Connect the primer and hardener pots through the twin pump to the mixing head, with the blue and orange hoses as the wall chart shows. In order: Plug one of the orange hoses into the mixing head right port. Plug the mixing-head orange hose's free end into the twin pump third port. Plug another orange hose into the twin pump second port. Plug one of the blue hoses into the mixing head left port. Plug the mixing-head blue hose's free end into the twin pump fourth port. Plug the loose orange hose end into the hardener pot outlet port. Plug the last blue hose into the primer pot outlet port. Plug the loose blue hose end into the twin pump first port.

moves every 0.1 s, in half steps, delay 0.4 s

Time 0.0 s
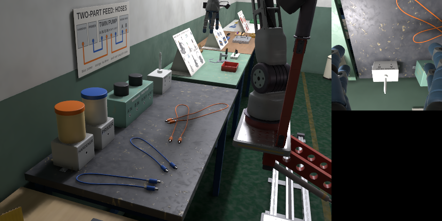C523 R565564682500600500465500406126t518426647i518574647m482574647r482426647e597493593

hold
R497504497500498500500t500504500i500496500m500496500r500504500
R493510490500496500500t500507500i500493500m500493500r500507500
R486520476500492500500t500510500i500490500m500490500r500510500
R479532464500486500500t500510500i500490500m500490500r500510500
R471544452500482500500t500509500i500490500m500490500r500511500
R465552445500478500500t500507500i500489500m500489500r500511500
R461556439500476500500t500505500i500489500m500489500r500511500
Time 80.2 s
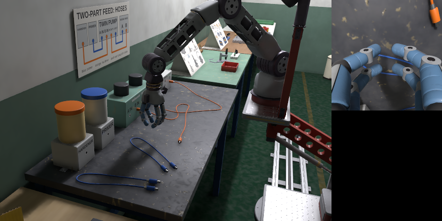C523 R492643544500600499587499451016t519484647i518516647m482516646r482484646e561526581

R508502447500460500500
R507502446500462500500
R506502448500462500500
R505502450500462500500
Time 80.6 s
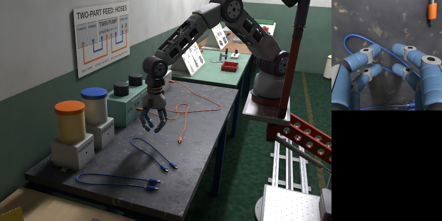C523 R494643534501600500597499477016t519484647i518516647m482516646r482484646e561529575

R508502447500460500500
R508504447500460500500
R508508447500462500500
R508512449500466500500
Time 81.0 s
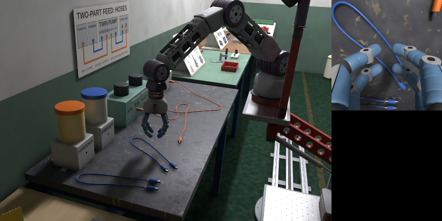C523 R495643523501600500600499504016t519484647i518516647m482516646r482484646e562533569

R508520449500468500500
R507524450498470499500
R505530454498474499500
R505532459499478502500
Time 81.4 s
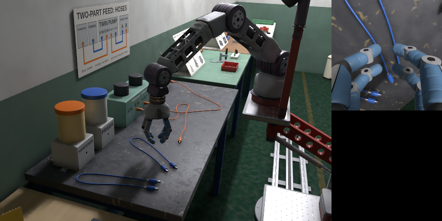C523 R497644513501600501596499528016t519484647i518516647m482516646r482484646e562538563

R506534468499482502500
R504532476500488500500
R501530487500494500500
R501524494
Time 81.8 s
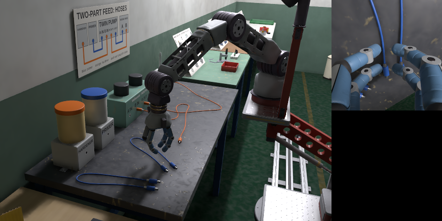C523 R498650502501600501588499548016t519484647i518516647m482516646r482484646e562546557

R500518500
R500512500
R500506500
hold
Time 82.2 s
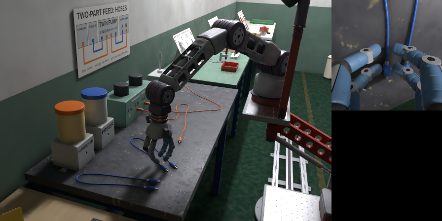C523 R499656499501600501585499553016t519484647i518516647m482516646r482484646e561551555

hold
hold
hold
hold
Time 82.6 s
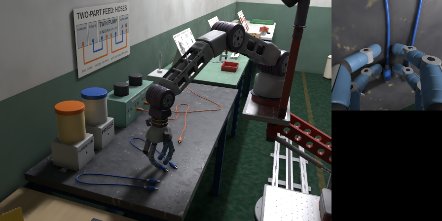C523 R499658499501600501585499553016t519484647i518516647m482516646r482484646e561552554

R499502502
R499506502
R499508502
R500508500
R499506502
R499506502
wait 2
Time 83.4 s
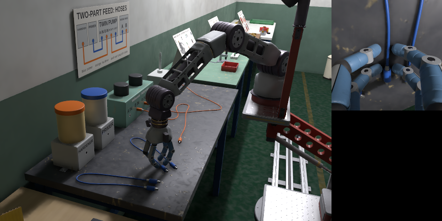C523 R499659499501600501585499553016t519484647i518516647m482516646r482484646e561552554

R503502499
R503502497
hold
hold
Rt499499500
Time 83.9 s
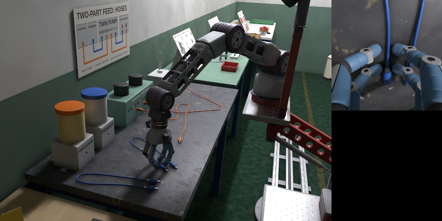C523 R498660500500600501585499553015t519484646i518516647m482516646r482484646e561553554

hold
Rt500501500i500499500m500499500r500501500
Rt500504500i500495500m500496500r500504500
hold
Rt500504500i500495500m500496500r500504500
Rt500504500i500495500m500496500r500504500
Rt500504500i500495500m500496500r500504500
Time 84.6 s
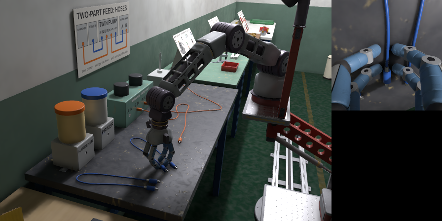C523 R499660499500600501585499553014t518485646i518515646m482516646r482485646e561553554

Rt500504500i500495500m500495500r500499500
Rt500504500i500495500m500501500r500499500
Rt500505500i500494500
Rt500506500
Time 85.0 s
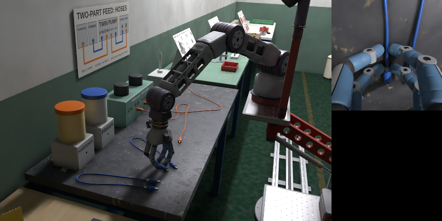C523 R499660499501600501585499553002t518491647i518509647m482512647r482489647e561553554

Rt500507499i500493499
Rt500505497i500492496m500494498r500505498
Rt500509495i500486494m500488496r500511496
Rt500513493i500481491m500484494r500515494
